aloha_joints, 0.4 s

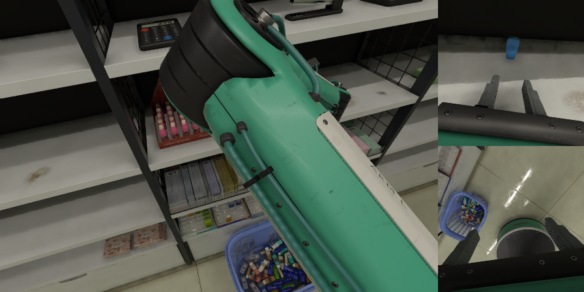R joints 91 9 -72 79 -93 107 -110, 613 30 849, 0 0 -100, 0 -100 0, 110. L joints -28 127 6 108 31 -46 -67, 668 563 859, 78 46 -42, 50 -86 0, 38. Torso joints 380. Camera 29 471 1234, 61 39 -69, 48 -88 -7
[-0.495, 2.216, 0.106, 1.894, 0.535, -0.802, -1.173, 0.35, 1.581, 0.163, -1.265, 1.384, -1.622, 1.875, -1.928, 1.00, 0.380]

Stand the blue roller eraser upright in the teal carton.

[-0.544, 2.219, 0.120, 1.789, 0.526, -0.700, -1.196, 0.35, 1.581, 0.164, -1.264, 1.385, -1.621, 1.875, -1.927, 1.00, 0.380]
